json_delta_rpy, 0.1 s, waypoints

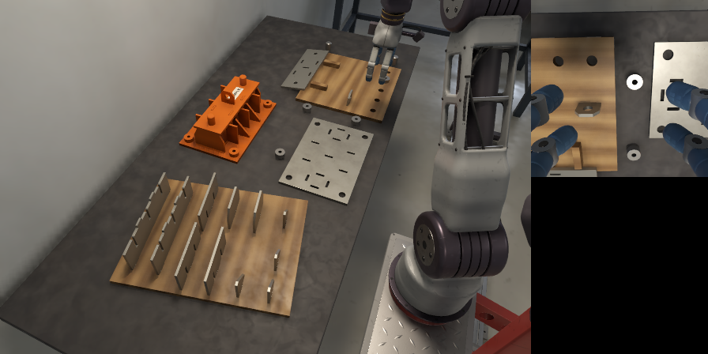R 553 -530 196, 0 0 -100, 0 100 0, 78, tips 18 -50 147, 18 44 147, -18 44 147, -18 -44 147. Base. Camera 468 493 840, 26 -60 -75, -92 -40 0

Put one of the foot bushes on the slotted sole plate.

{"arm": {"position": {"x": 41.8, "y": 21.0, "z": -85.5}, "rotation": {"roll": 0.0, "pitch": -0.2, "yaw": 0.0}, "grip": 0.42, "thumb": {"thumb_x": 0.0, "thumb_y": 13.1, "thumb_z": 0.0}, "index": {"index_x": 0.0, "index_y": -11.0, "index_z": 0.0}, "middle": {"middle_x": 0.0, "middle_y": -11.0, "middle_z": 0.0}, "ring": {"ring_x": 0.0, "ring_y": 11.0, "ring_z": 0.0}}}
